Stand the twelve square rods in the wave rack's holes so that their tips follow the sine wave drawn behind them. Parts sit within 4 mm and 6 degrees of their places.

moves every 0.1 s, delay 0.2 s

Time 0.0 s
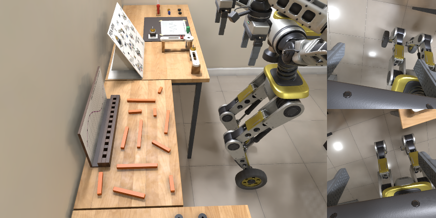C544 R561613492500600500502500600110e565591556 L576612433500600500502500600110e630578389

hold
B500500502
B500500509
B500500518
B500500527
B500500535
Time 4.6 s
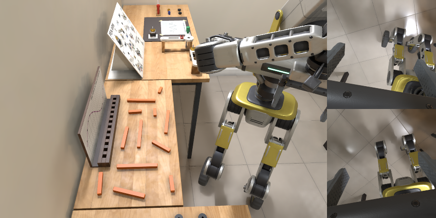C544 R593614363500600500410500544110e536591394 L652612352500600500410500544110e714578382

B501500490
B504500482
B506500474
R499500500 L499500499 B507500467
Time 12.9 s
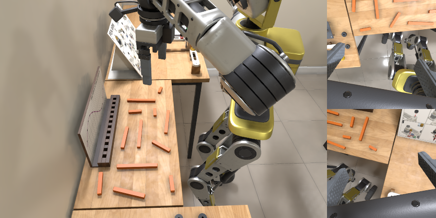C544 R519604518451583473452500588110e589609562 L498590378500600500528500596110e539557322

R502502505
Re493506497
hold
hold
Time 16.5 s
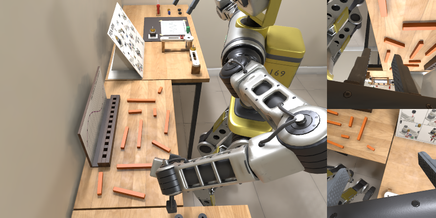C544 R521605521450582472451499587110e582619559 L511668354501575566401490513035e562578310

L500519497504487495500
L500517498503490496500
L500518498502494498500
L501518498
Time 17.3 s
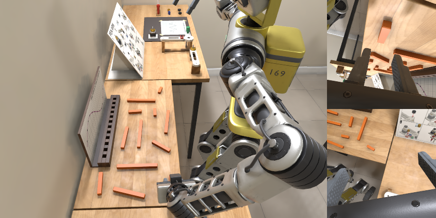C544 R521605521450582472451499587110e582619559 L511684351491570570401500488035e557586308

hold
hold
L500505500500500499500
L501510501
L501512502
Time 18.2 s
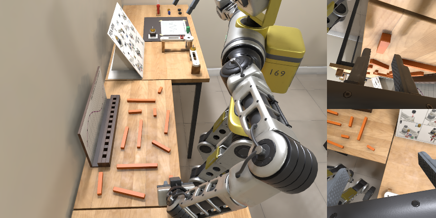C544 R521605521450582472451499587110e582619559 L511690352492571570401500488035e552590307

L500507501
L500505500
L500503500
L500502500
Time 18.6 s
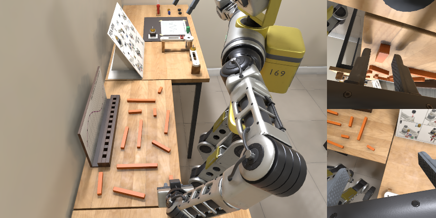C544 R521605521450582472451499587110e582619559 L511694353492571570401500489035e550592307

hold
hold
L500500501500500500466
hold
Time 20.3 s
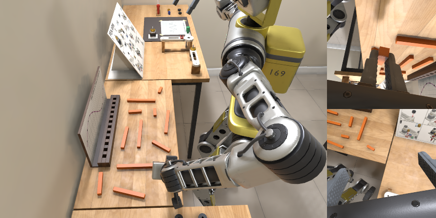C544 R521605521450582473451499587110e582619559 L506677365492580560401488504013e553580309

L484489537490511510500e475506502
L484491538489510510500
L482494537489510510500
L480495536489510510500
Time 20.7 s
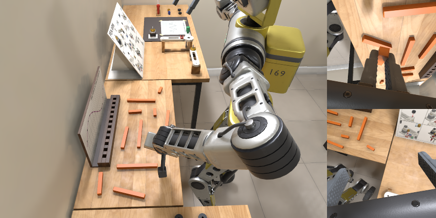C544 R521605521450582473451499587110e582619559 L499672381490587547406476524013e542583310

L478495536489510510500
L478496536489510511500
L479498536489510511500
L479499535489510510500
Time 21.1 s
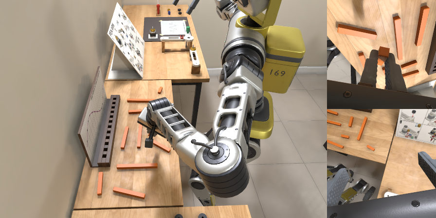C544 R521605521450582473451499587110e582619559 L490670397483592535415468543013e527605313

L479499535489511510500
L479499535488511510500
L480499534488510510500
L480499533489511510500
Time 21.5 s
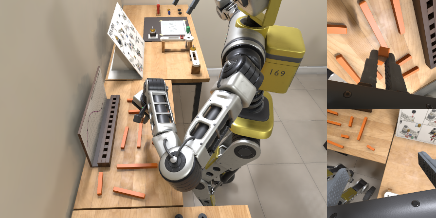C544 R521605521450582473451499587110e582619559 L480670412473594522429465561013e510626330

L479499532489511510500
L479499532489511510500
L479500531489511510500
L479501529489511510500
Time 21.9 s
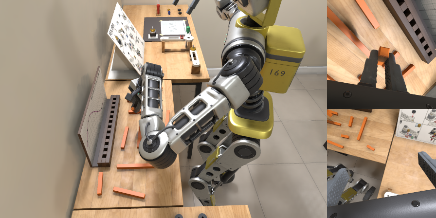C544 R521605521450582473451499587110e582619559 L471669427462592511445468577013e498632349

L479502526489510510500
L481501525490510510500
L482500524490511509500e487488529
L481500523489511509500e486482527
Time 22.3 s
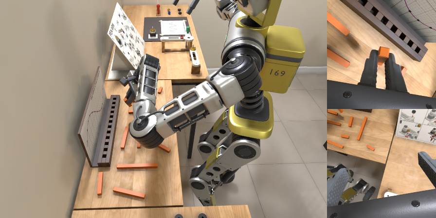C544 R521605521450582473451499587110e582619559 L462670438450587503462475589013e491631365

L480500521489511510500
L480501519489511510500
L482502518490511509500e494488522
L484503515491510509500e494485519
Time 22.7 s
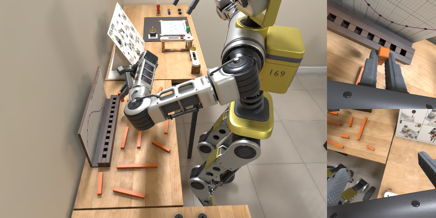C544 R521605521450582472451499587110e582619560 L453670447439579498480488597013e486625376

L486503511492508508500
L487506509494506505500
L487509507497504503500e499495510
L491511504
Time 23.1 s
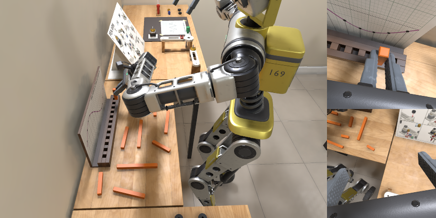C544 R521605521450582473451499587110e582619560 L447672453430571496493499600013e485621384

L495510502500500500500e499497505
L499508501
L500504501
L501503500
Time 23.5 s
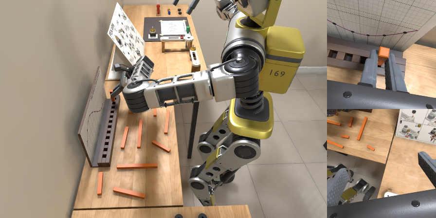C544 R521605521450582472451499587110e582619560 L444676454429570497495499600013e484620386

hold
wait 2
L500501499499500500500
L500503499
L500504500
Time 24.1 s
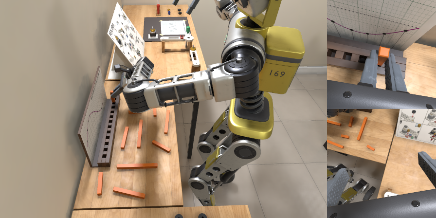C544 R521605521450582472451499587110e582619560 L444677454429571497495499600013e485620386

L500504501
L500504500
L500504500
L499504500
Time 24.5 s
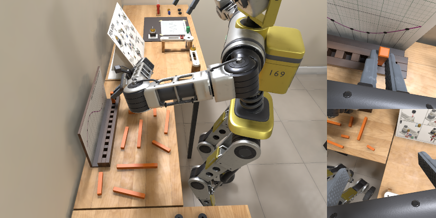C544 R521605521450582472451499587110e582619560 L444679454429571496495500600013e485621387

L500505500e499496503
L500506500
L500506500e499496503
L500507500
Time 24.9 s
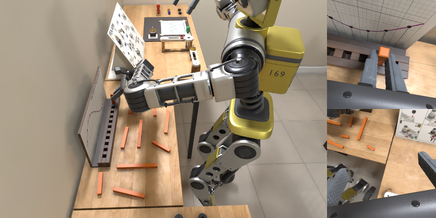C544 R521605521450582472451499587110e582619560 L444681454429570496495500600013e485620387

L500506500
L500506499
L500505499
L500505499
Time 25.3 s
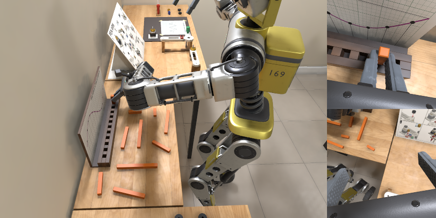C544 R521605521450582472451499587110e582619560 L444684454429571496495500600013e485621388

L500504500
hold
hold
L501500499500500500514
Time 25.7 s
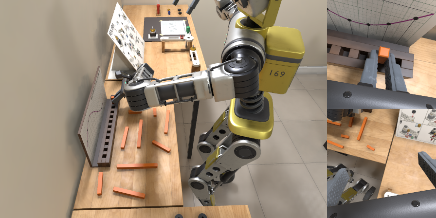C544 R521605521450582472451499587110e582619560 L444685454429570496495500600013e485621389

L501500499500500500508
L500500500
hold
hold
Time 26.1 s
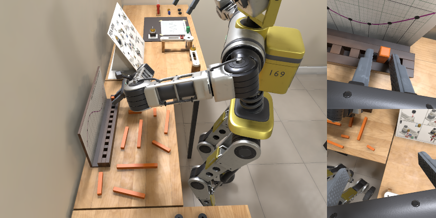C544 R521605521450582472451499587110e582619560 L444685454429570496495500600021e485621388

hold
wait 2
L504496501
L508492501
L513487500
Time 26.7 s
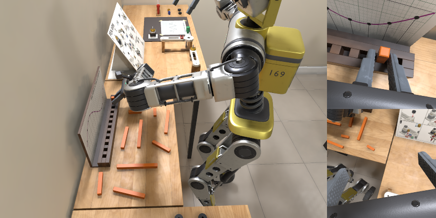C544 R521605521450582472451499587110e582619560 L445685454429570496495500600021e485621388

L517484500501499499513
L519485502504496495500
L519490504507493491500
L519493506509491488500
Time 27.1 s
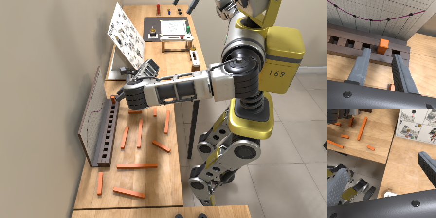C544 R521605521450582472451499587110e582619560 L452679455431573497492497600034e484619387

L519496508510490487500
L518497507510490488500
L517498507510491488500
L516499507510491488500
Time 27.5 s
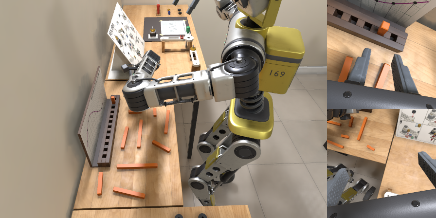C544 R521605521450582472451499587110e582619560 L460676458446584499477486596034e485620387

L516500508510491488500
L516500508509491488500
L516500509509491488500
L516500509510491488500
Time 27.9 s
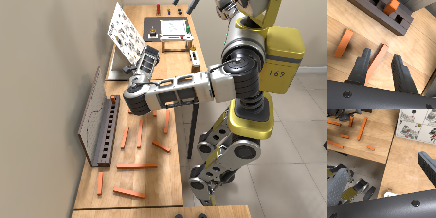C544 R521605521450582472451499587110e582619560 L467676461461592506461477589034e485623385

L516500509510491488500
L516502509510491488500
L515502509510491488500
L515501509510491488500
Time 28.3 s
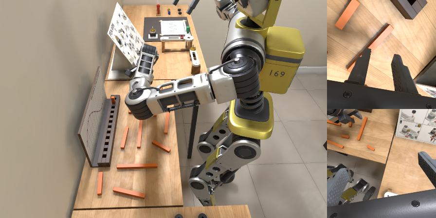C544 R521605521450582472451499587110e582619560 L474676465477596516445473579034e487627384

L515500509510491488500
L515501509510490488500
L515501510510490488500
L515501511510491488500
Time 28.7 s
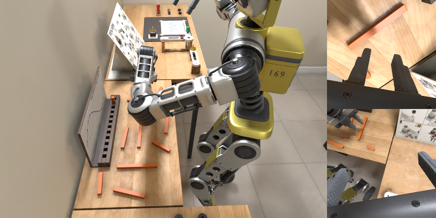C544 R521605521450582472451499587110e582619560 L480677469491595528429474566034e489631382

L514502510510491488500
L513503510510491488500
L513503510510491488500
L513504509510491488500
